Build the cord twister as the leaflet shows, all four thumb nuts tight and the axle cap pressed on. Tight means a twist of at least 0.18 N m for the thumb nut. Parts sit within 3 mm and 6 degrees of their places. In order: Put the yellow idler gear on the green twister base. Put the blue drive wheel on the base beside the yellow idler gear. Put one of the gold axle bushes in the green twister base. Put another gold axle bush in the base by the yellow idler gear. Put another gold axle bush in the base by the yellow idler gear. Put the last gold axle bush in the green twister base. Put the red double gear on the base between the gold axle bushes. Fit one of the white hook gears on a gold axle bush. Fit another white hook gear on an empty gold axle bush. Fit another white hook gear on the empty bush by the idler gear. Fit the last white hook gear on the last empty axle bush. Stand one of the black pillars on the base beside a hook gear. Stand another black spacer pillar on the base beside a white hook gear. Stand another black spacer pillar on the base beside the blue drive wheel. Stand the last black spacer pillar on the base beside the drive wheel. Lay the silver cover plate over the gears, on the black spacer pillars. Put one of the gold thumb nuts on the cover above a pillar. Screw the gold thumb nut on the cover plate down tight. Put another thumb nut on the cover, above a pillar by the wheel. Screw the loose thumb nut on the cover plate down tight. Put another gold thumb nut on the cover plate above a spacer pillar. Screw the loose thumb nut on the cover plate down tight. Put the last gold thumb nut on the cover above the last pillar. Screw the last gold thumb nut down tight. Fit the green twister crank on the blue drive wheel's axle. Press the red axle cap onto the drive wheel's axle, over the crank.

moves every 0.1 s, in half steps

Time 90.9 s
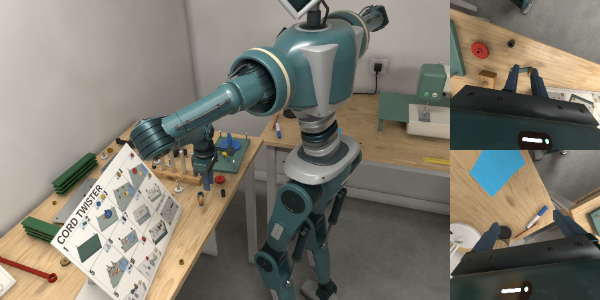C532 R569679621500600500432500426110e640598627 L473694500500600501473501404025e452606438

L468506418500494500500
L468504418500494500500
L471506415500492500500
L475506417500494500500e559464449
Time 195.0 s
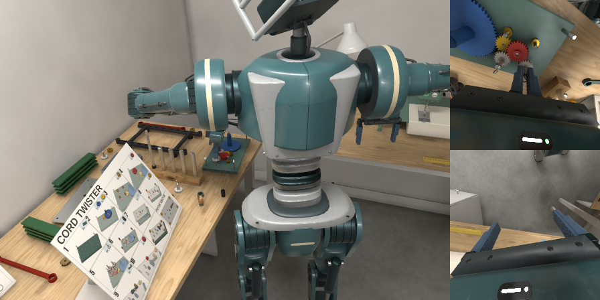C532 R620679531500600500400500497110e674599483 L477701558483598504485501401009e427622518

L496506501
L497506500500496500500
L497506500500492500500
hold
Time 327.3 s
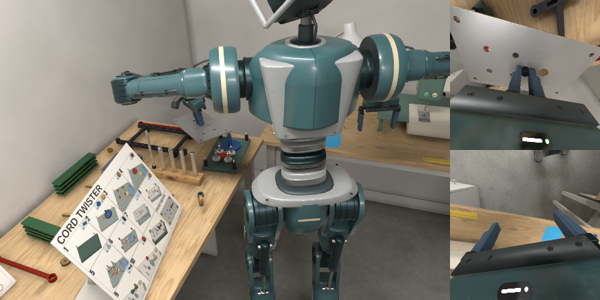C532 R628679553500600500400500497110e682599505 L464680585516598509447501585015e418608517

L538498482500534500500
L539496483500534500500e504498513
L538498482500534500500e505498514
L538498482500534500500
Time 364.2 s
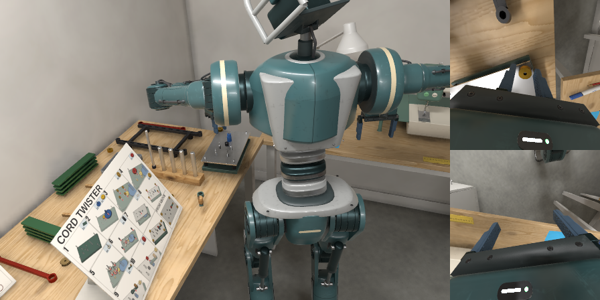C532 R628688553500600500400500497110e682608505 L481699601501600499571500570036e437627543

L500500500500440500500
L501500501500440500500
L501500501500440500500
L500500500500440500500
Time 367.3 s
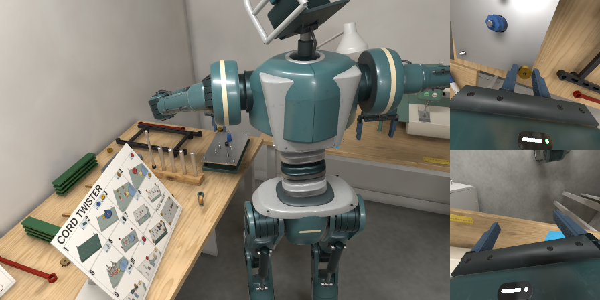C532 R628688553500600500400500497110e682608505 L482699602501600501402501520030e438636541

hold
L500500500500500500497
L500500500
L500500500500500500497
hold
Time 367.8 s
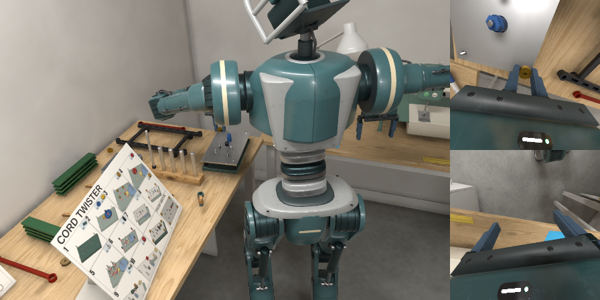C532 R628688553500600500400500497110e682608505 L482699602501600501402501520023e438636541

L500500500500500500497
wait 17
L500500500500512500500
L500500500500544500500
L500500500500568500500
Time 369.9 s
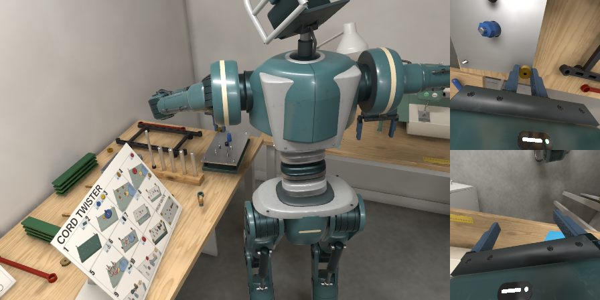C532 R628688553500600500400500497110e682608505 L482699602501600501409501541023e438635541

L500500500500576500500
L500500500500578500500
L500500500500578500500
L500500500500578500500
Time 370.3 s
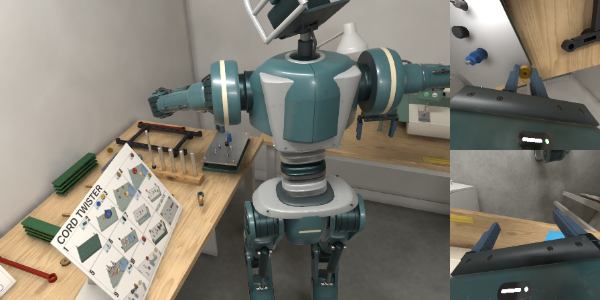C532 R628688553500600500400500497110e682608505 L482699601501600500447501585023e438634541

L500500500500578500500
L500500500500578500500
L500500500500578500500
L500500500500578500500
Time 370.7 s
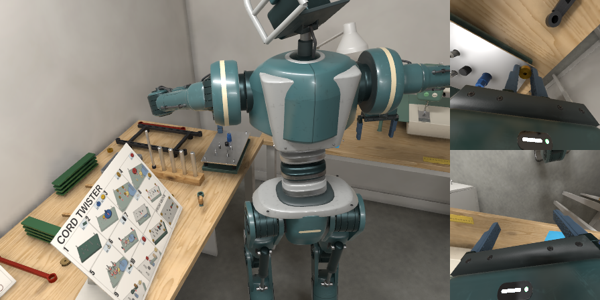C532 R628688553500600500400500497110e682608505 L482699601501600499504501600023e438632542

L500500500500578500500
L500500500500580500500
L500500500500578500500
L500500500500578500500
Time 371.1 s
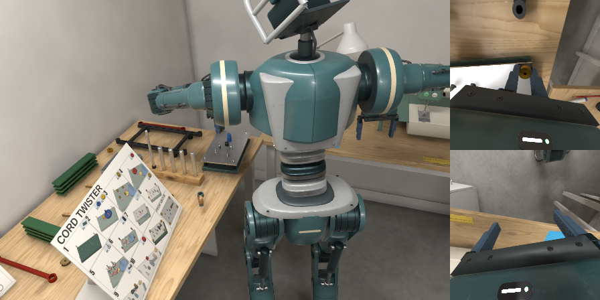C532 R628688553500600500400500497110e682608505 L481699601500600499560501580023e437631542

L500500500500578500500
L500500500500578500500
L500500500500580500500
L500500500500578500500
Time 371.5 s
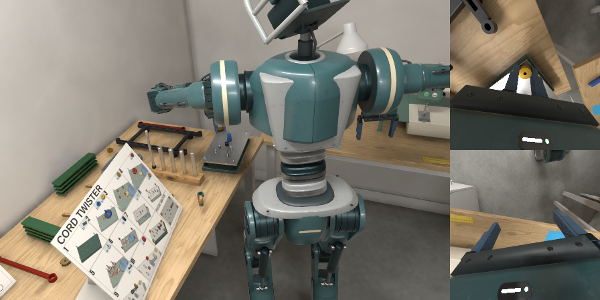C532 R628688553500600500400500497110e682608505 L481699601500600499595501532023e437630542

L500500500500578500500
L500500500500578500500
L500500500500566500500
L500500500500534500500
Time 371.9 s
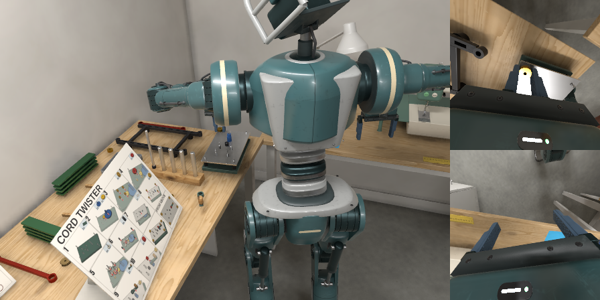C532 R628688553500600500400500497110e682608505 L481699601499600499598501481023e437629543

hold
hold
L500500500500500500513
hold
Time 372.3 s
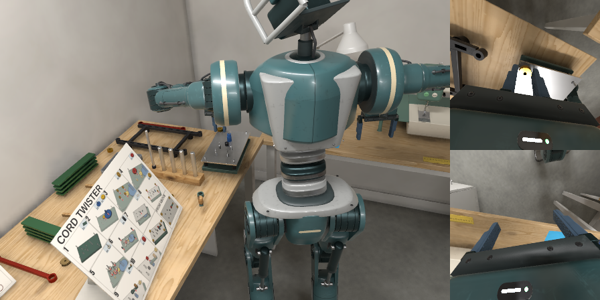C532 R628688553500600500400500497110e682608505 L481699601499600499598501480033e437629543

hold
hold
hold
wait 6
L500500500500490500500
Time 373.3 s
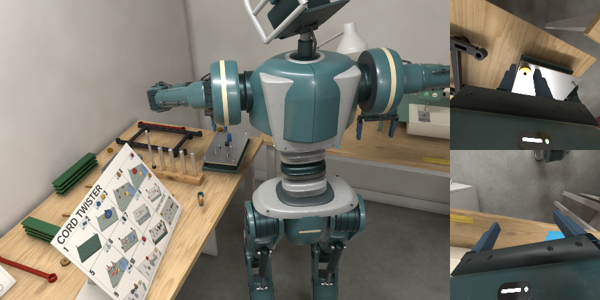C532 R628688553500600500400500497110e682608505 L481699601499600499598501481036e437629543

L500500500500466500500
L500500500500448500500
L500500500500442500500
L500500500500440500500
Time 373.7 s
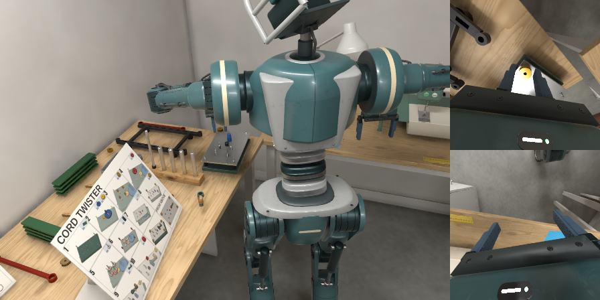C532 R628688553500600500400500497110e682608505 L481699601500600499598501519036e437630542

L500500500500438500500
L500500500500438500500
L501500501500440500500
L501500501500442500500
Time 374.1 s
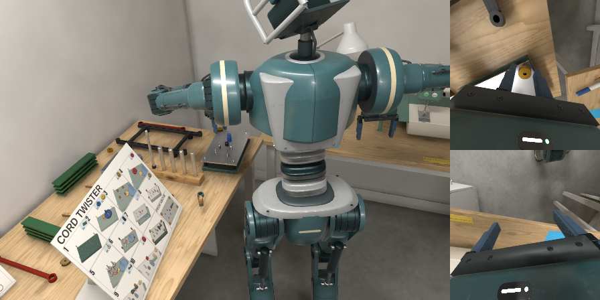C532 R628688553500600500400500497110e682608505 L481699601500600499579501562036e437632542

L500500500500440500500
L500500500500440500500
L500500500500440500500
L500500500500438500500
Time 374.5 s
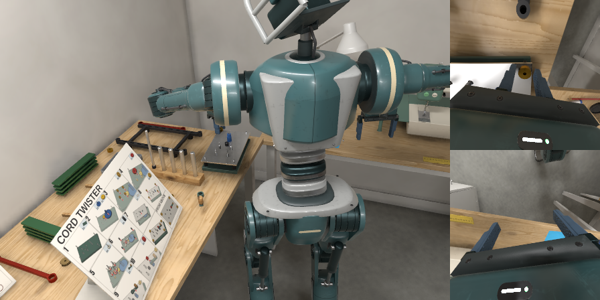C532 R628688553500600500400500497110e682608505 L481699601501600499543500590036e438633541

L500500500500438500500
L500500500500440500500
L500500500500440500500
L499502499499440501500
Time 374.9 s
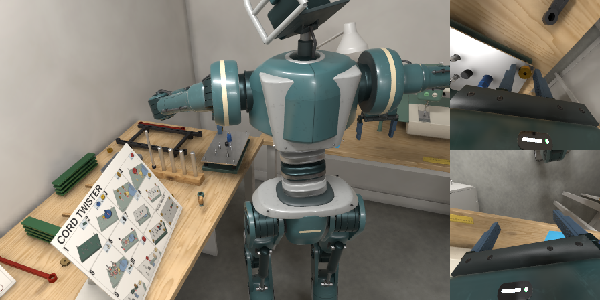C532 R628688553500600500400500497110e682608505 L482699601501600499498501600036e438635541

L500500500500440500500
L500500500500440500500
L500500500500438500500
L500500500500438500500
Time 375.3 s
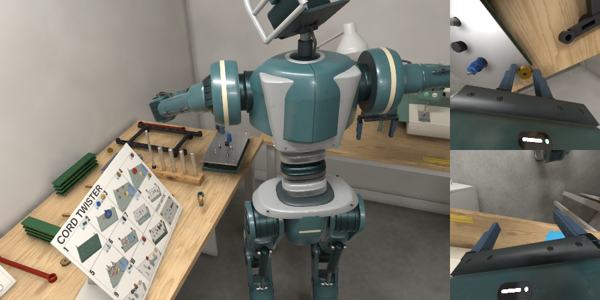C532 R628688553500600500400500497110e682608505 L482699601501600500452501588036e439637540

L500500500500440500500
L500500500500442500500
L500500500499440499500
L500500500500438500500
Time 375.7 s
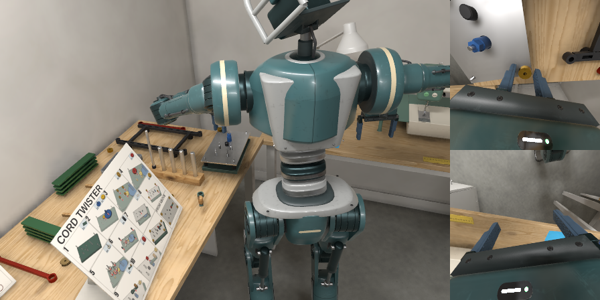C532 R628688553500600500400500497110e682608505 L482699601502600500418501558036e439639539

L500500500500440500500
L501500499500440500500
L500500500500450500500
L500500500500472500500
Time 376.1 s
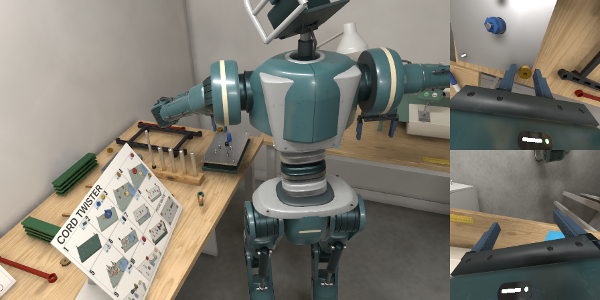C532 R628688553500600500400500497110e682608505 L482699602501600501402501521036e440641539

hold
hold
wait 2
L499500501
hold
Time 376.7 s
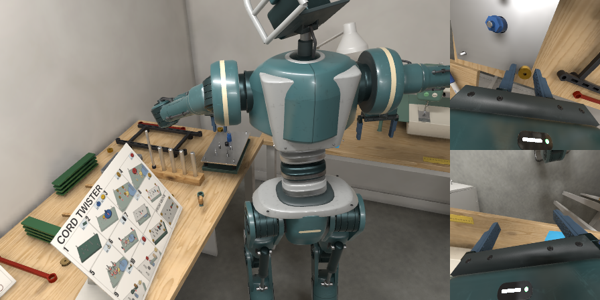C532 R628688553500600500400500497110e682608505 L482699602501600501402501520036e440641538

L500500500
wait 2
L500500500500500500497
hold
L500500500500500500497
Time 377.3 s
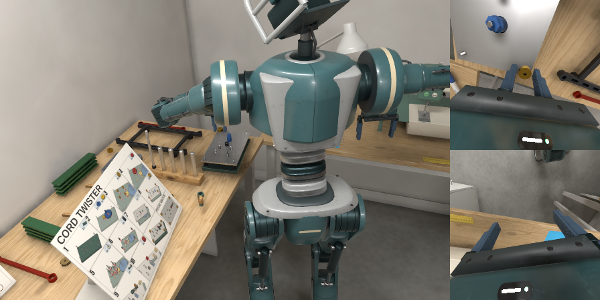C532 R628688553500600500400500497110e682608505 L482699602501600501402501520033e440641538

hold
L500500500500500500497
hold
L500500500500500500497
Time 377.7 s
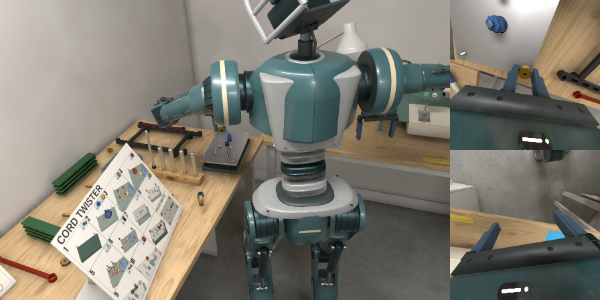C532 R628688553500600500400500497110e682608505 L482699602501600501402501520027e440641538

hold
L500500500500500500497
hold
L500500500500500500497
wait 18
L500500500500512500500
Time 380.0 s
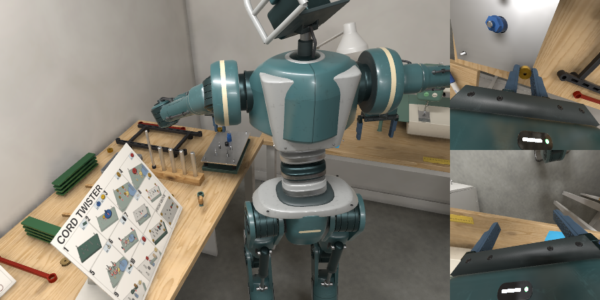C532 R628688553500600500400500497110e682608505 L482699602501600501402501521023e440641538

L500500500500542500500
L500500500500568500500
L500500500500578500500
L500500500500578500500
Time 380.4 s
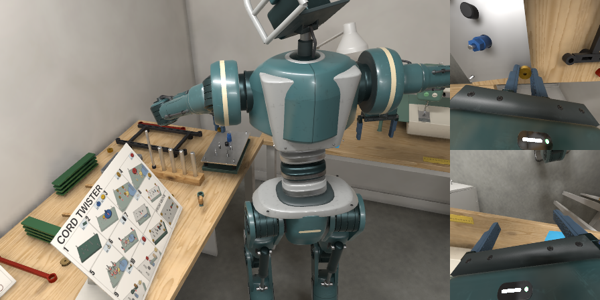C532 R628688553500600500400500497110e682608505 L482699601502600500425501566023e440640539

L500500500500578500500
L500500500500578500500
L500500500500578500500
L500500500500578500500
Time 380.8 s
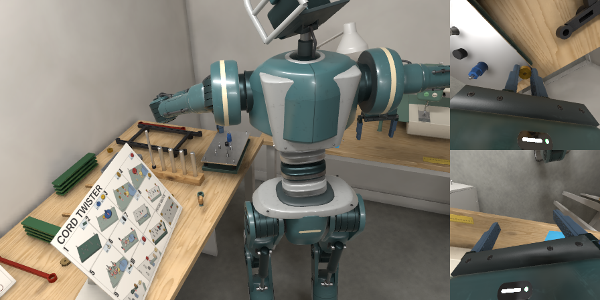C532 R628688553500600500400500497110e682608505 L482699601501600499475501597023e439638540

L500500500500578500500
L500500500500578500500
L500500500500578500500
L500500500500578500500
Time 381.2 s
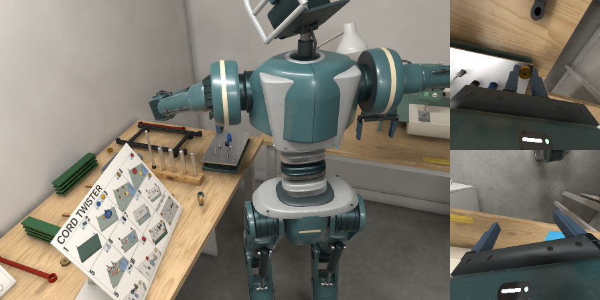C532 R628688553500600500400500497110e682608505 L481699601501600499534501594023e439636540

L500500500500576500500
L500500500500578500500
L500500500500578500500
L500500500500578500500
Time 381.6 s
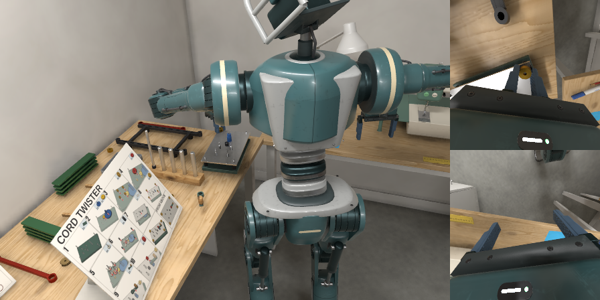C532 R628688553500600500400500497110e682608505 L481699601500600499581501558023e438635541

L500500500500578500500
L500500500500578500500
L500500500500578500500
L500500500500578500500
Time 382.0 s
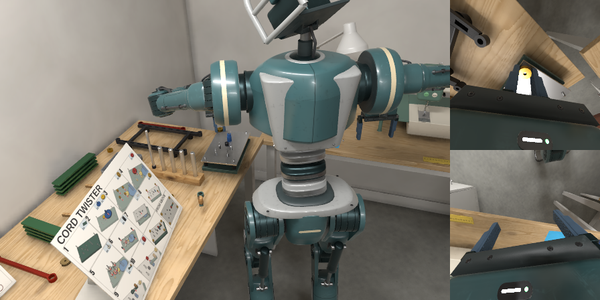C532 R628688553500600500400500497110e682608505 L481699601499600499600501502023e438633542

L500500500500564500500
L500500500500534500500
hold
hold
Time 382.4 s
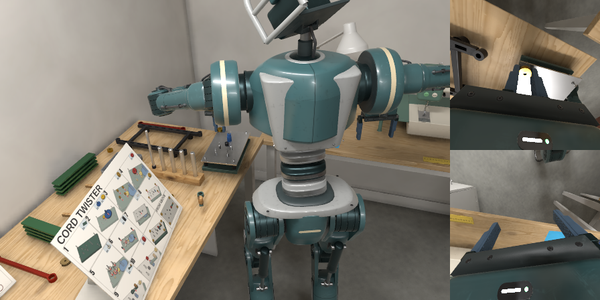C532 R628688553500600500400500497110e682608505 L481699601499600499598501480023e438632542

L500500500500500500513
hold
hold
hold
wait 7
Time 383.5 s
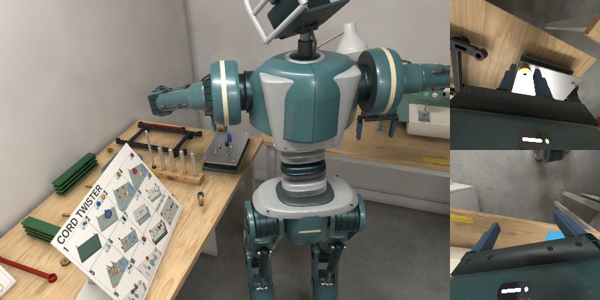C532 R628688553500600500400500497110e682608505 L481699601499600499598501480036e438632542

L500500500500490500500
L500500500500466500500
L500500500500448500500
L500500500500440500500
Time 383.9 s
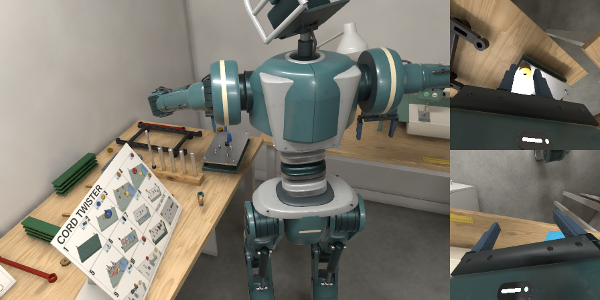C532 R628688553500600500400500497110e682608505 L481699601499600499600501508036e438633542

L500500500500440500500
L500500500500440500500
L500500500500440500500
L500500500500440500500
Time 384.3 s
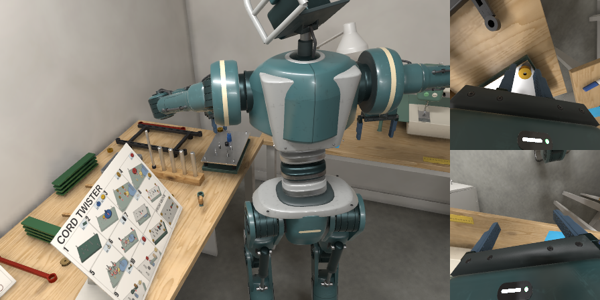C532 R628688553500600500400500497110e682608505 L481699601500600499585501552036e438635541

L501502499500440500500
L501500499500440500500
L500500500500440500500
L500500500500440500500
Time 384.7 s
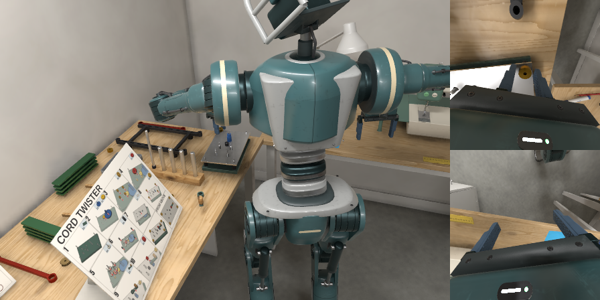C532 R628688553500600500400500497110e682608505 L481699601500600499558501582036e439637540

L500500500500440500500
L500500500500440500500
L500500500500440500500
L500500500500440500500
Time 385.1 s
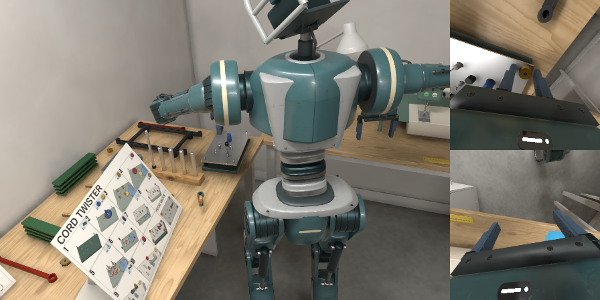C532 R628688553500600500400500497110e682608505 L482699601501600499509501600036e439639539

L501500501500440500500
L500500500500440500500
L499500501500440500500
L500500500499438499500
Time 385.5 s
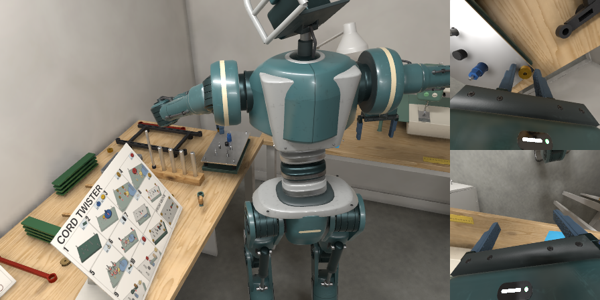C532 R628688553500600500400500497110e682608505 L482699601502600500463501593036e440641539

L500500500500438500500
L500502500499440501500
L500500500500442500500
L500500500500440500500
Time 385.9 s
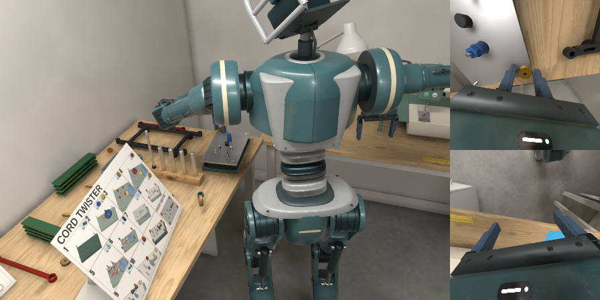C532 R628688553500600500400500497110e682608505 L482699601502600500426501567036e441643538

L500500500500440500500
L500500500500440500500
L500500500500440500500
L500500500500450500500
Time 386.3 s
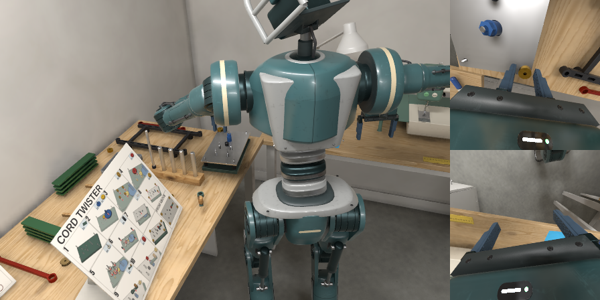C532 R628688553500600500400500497110e682608505 L482699602501600501404501527036e442645537

L500500500500474500500
hold
hold
L500500500500500500500
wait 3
L500500500500500500497
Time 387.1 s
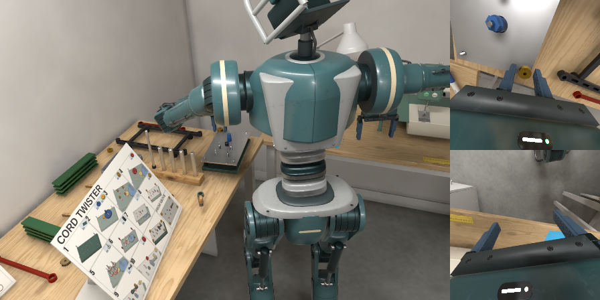C532 R628688553500600500400500497110e682608505 L482699602501600501402501520036e443646537

hold
L500500500500500500497
hold
L500500500500500500497
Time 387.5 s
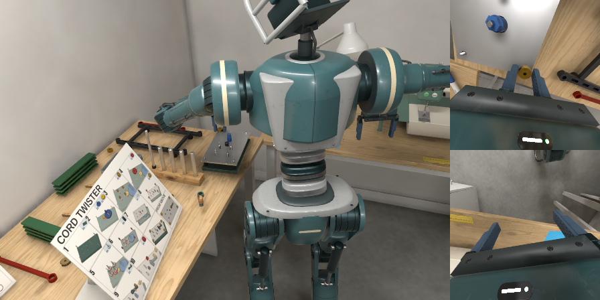C532 R628688553500600500400500497110e682608505 L482699602501600501402501520027e443646537

hold
L500500500500500500497
hold
L500500500500500500497
hold
L500500500500500500497
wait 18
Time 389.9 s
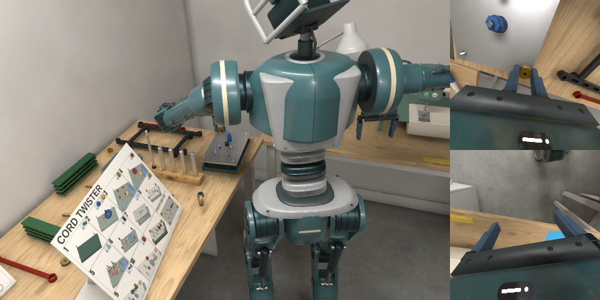C532 R628688553500600500400500497110e682608505 L482699602501600501402501520023e443646537

L500500500500512500500
L500500500500544500500
L500500500500568500500
L500500500500578500500
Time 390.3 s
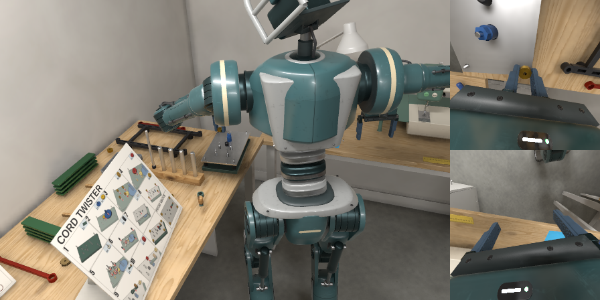C532 R628688553500600500400500497110e682608505 L482699601502600500412501548023e442645537

L500500500500578500500
L500500500500578500500
L500500500500578500500
L500500500500578500500
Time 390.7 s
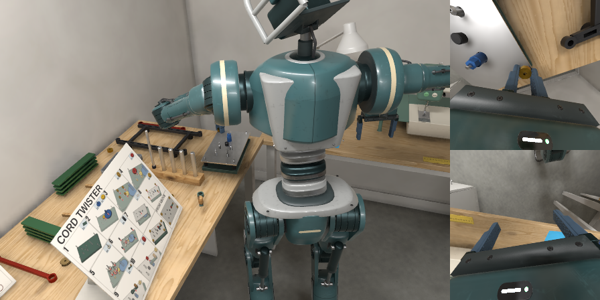C532 R628688553500600500400500497110e682608505 L482699601502600499454501589023e441642538

L500500500500578500500
L500500500500578500500
L500500500500578500500
L500500500500578500500
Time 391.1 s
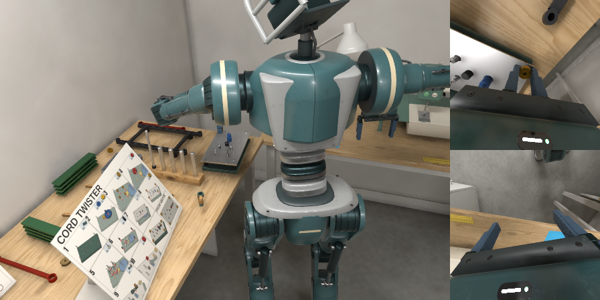C532 R628688553500600500400500497110e682608505 L482699601501600499512501599023e440640539

L500500500500578500500
L500500500500578500500
L500500500500578500500
L500500500500578500500
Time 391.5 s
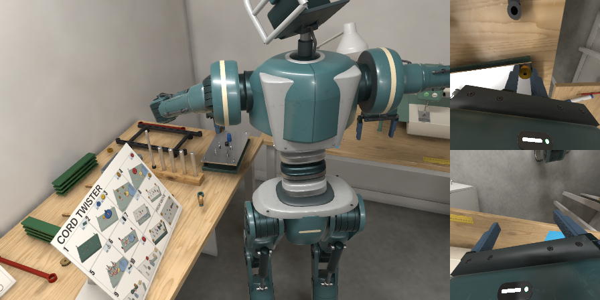C532 R628688553500600500400500497110e682608505 L481699601500600498566501575023e439638540

L500500500500578500500
L500500500500578500500
L500500500500578500500
L500500500500576500500
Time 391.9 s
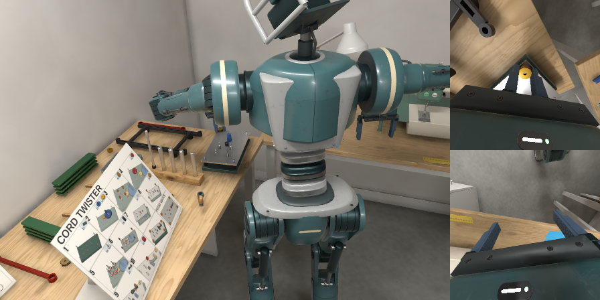C532 R628688553500600500400500497110e682608505 L481699601499600499597501525023e439636541

L500500500500578500500
L500500500500566500500
L500500500500536500500
L500500500500510500500
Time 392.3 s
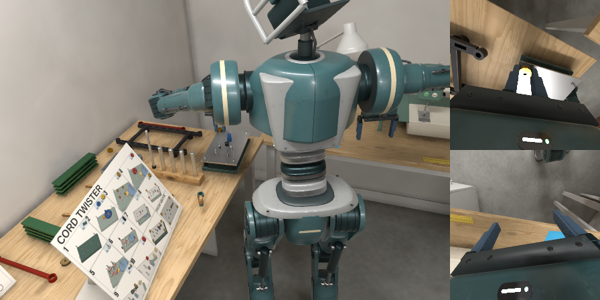C532 R628688553500600500400500497110e682608505 L481699601499600499598501480023e438635541

hold
hold
L500500500500500500513
hold
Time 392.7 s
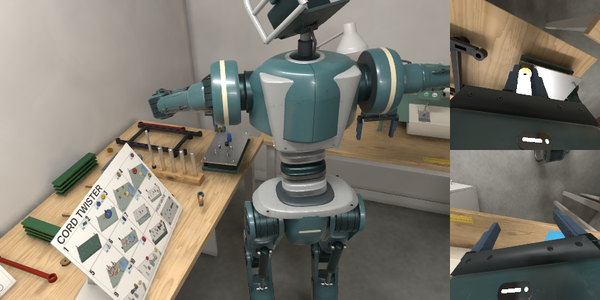C532 R628688553500600500400500497110e682608505 L481699601499600499598501480028e438635541

hold
hold
hold
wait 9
L500500500500490500500
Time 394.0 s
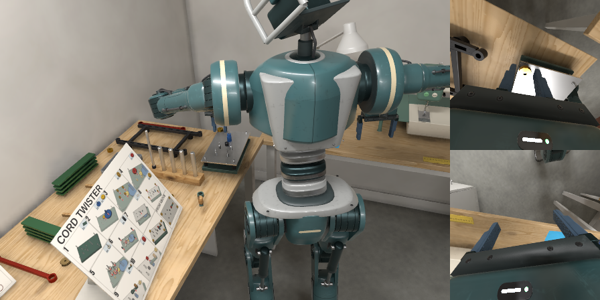C532 R628688553500600500400500497110e682608505 L481699601499600499598501481036e438635541

L500500500500466500500
L500500500500448500500
L500500500500440500500
L500500500500440500500
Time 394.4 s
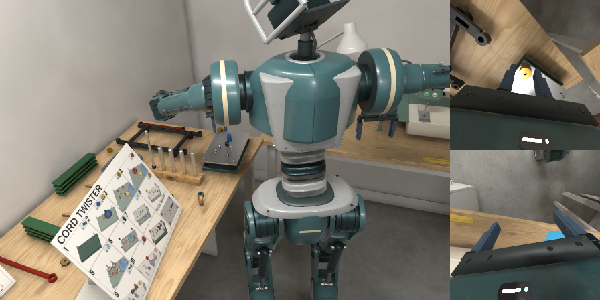C532 R628688553500600500400500497110e682608505 L481699601499600499599501514036e439636540

L500500500500440500500
L500500500500440500500
L501500499500440500500
L501500501500440500500
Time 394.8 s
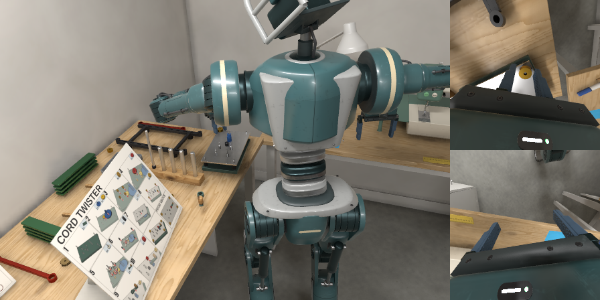C532 R628688553500600500400500497110e682608505 L481699601500600499579501561036e439638540

L501500501500438500500
L500500500500438500500
L500500500500440500500
L500500500500442500500
